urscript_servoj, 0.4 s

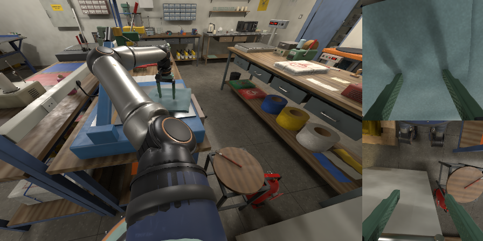R joints 131 6 -92 82 -50 97 -102, 346 26 1165, 0 0 -100, 0 100 0, 80. L joints 60 129 -78 79 109 -80 22, 79 711 980, 1 5 -100, -94 33 1, 70. Torso joints 324. Camera 54 82 1351, 13 73 -67, 99 -17 0
servoj([2.2858, 0.1119, -1.6084, 1.4396, -0.8684, 1.6999, -1.7799]) # right
rq_move(0) # right
servoj([1.0537, 2.2471, -1.3598, 1.3802, 1.8986, -1.3964, 0.3810]) # left
rq_move(32) # left
set_torso([0.324])

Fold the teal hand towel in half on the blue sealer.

servoj([2.2864, 0.1089, -1.6082, 1.4368, -0.8682, 1.7008, -1.7796]) # right
servoj([1.0943, 2.3695, -1.4513, 1.4278, 1.9195, -1.3724, 0.4517]) # left
